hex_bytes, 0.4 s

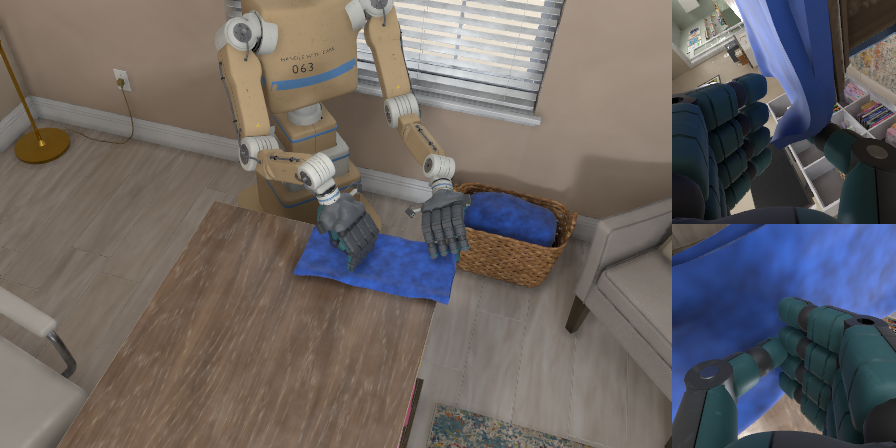R 59 1327 1121, 40 86 -30, 70 -50 -50, 0, tips 0 -10 178, 43 5 183, 14 5 183, -14 5 183, -43 5 183. L 315 1325 1132, 5 26 -96, 42 87 26, 29, tips 0 29 180, 43 -26 183, 14 -26 183, -14 -26 183, -43 -26 183. Camera 2145, 0 73 68, 100 0 0

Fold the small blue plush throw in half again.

800800800800800800FFF8008337E08007E97F18007E57F38007E57F38007E97F18198418227CC817753CE3800800800800800800800800800800800800800800800
